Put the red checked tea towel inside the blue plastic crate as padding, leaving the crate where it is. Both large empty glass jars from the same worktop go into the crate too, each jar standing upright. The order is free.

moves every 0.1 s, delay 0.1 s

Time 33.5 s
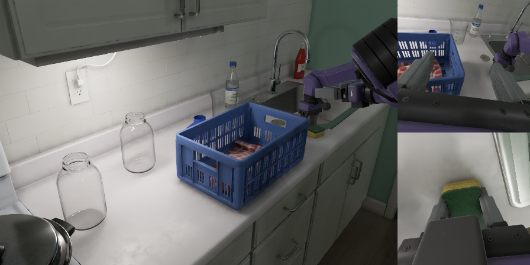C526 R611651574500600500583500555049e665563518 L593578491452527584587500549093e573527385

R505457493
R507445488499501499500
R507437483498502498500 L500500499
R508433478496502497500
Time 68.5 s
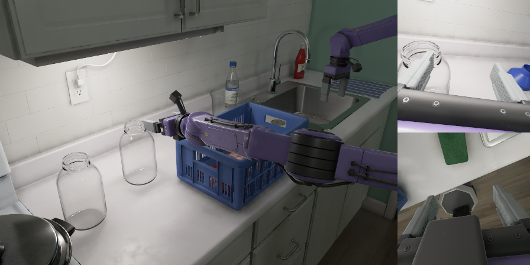C526 R626608557500600500583500555094e681525501 L464601488441522577579500561093e548572382

L497501487
L504501487
L513501487
L515500491
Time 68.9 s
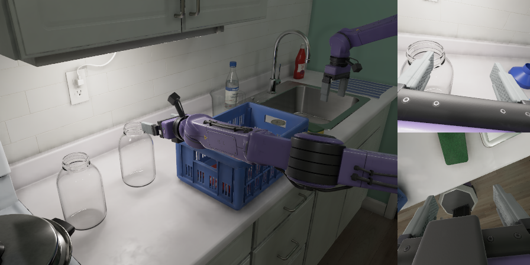C526 R626608557500600500583500555094e681525501 L463601484440523577579500561094e547572378

L511499494
hold
hold
hold
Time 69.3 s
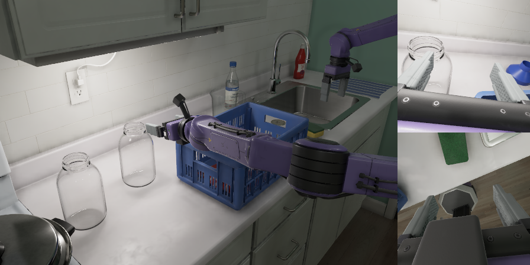C526 R626608557500600500583500555094e681525501 L467601482441522577579500561094e546572372

hold
L496500494500495500500
L493500487500490500500
L489500480500484500500
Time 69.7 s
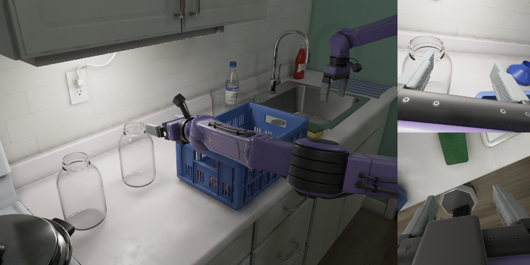C526 R625608557500600500583500555094e681525501 L466601481439523576578500562094e546572372

L486501476500480500500
L483502476500478500500
L480502479500479500500
L476504491500484500500
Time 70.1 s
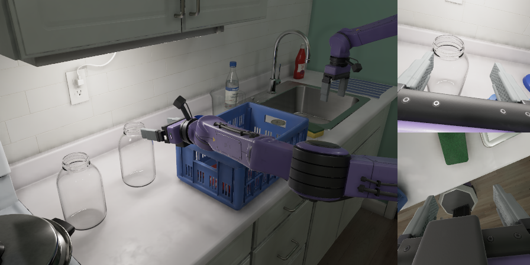C526 R625608557500600500583500555094e681525501 L462601474425523562564500577094e546573370

L473506503
L471507512
L471508517
L472507517
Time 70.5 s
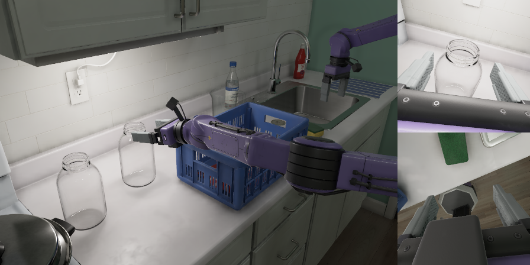C526 R626608557500600500583500555094e681525501 L453603475419523554555500583094e547574377

L475507516500500500500
L478508513499500499500
L483504512500500500500
L489498509
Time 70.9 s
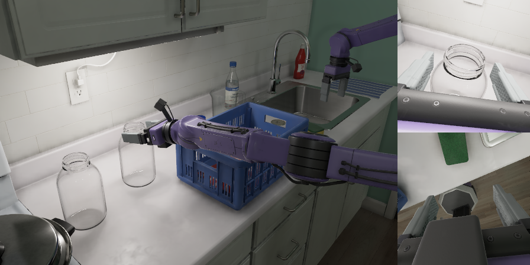C526 R625608557500600500583500555094e681525501 L445606479419524553555500584094e550579392

hold
L498495503501500501500
L500498500501500501460
L500499500500500501460
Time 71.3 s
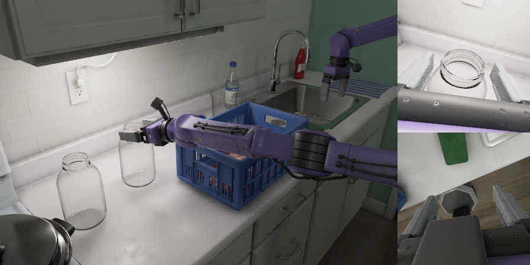C526 R626608557500600500583500555094e681525501 L443605481419523553555500584094e554582401

L500500500500500500460
L500500501500500500460
L500500501500500500490
L500500501500500500490
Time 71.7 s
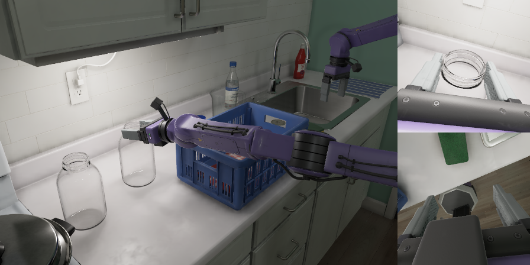C526 R625608557500600500583500555094e681525501 L443605481419523553555500584068e554582401

L500500501500500500490
hold
hold
hold
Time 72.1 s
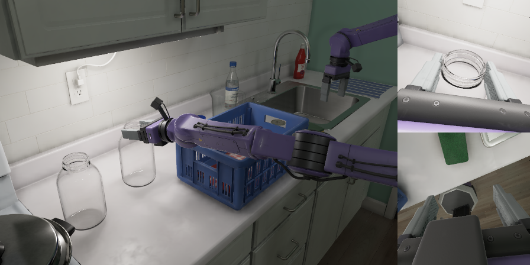C526 R625608557500600500583500555094e681525501 L443605481418523553555500584068e554582402

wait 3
L501491499
L502480499
L504464497
L506448495500500501500
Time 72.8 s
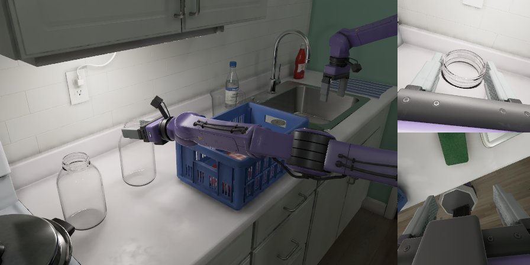C526 R625608558500600500583500555094e681525501 L443604481419524553555500584068e554581400

L508435493
L509429492
L509427493
L508428493
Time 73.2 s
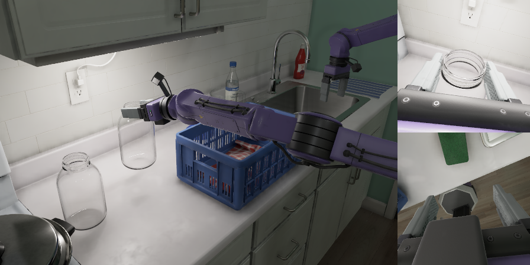C526 R625608557500600500583500555094e681525501 L445585479418523553555500584068e552569394

L508429493
L508433493501500501500
L508442494
L506455496
